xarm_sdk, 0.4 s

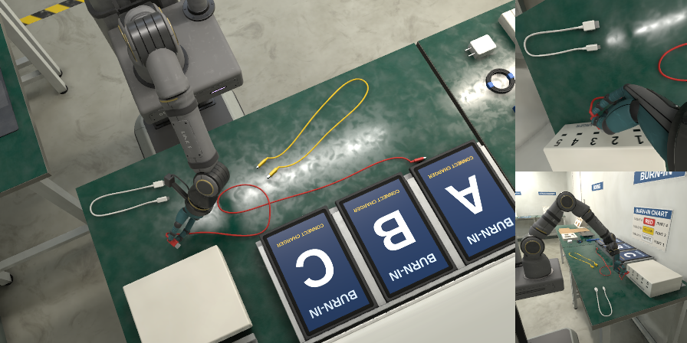R 508 -140 864, 39 -86 -31, -25 23 -94, 1, tips 12 34 103, 20 48 105, 1 47 104. Base. Camera 870 15 2081, -33 8 -94, 40 91 -7
arm.set_servo_cartesian([507.7, -139.9, 863.6, -108.5, -7.1, -153.1])
arm.set_gripper_position(11)
arm.move_thumb(11.9, 33.6, 103.1)
arm.move_index(19.9, 47.7, 105.5)
arm.move_middle(1.0, 46.8, 104.3)
base.move(0.0, 0.0, 0.0)

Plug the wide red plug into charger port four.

arm.set_servo_cartesian([513.1, -190.6, 841.1, -93.6, -1.6, -167.2])
arm.set_gripper_position(0)
arm.move_thumb(16.4, 59.6, 89.2)
arm.move_index(17.1, 33.6, 99.3)
arm.move_middle(4.0, 34.0, 97.0)
base.move(0.0, -0.2, 0.0)
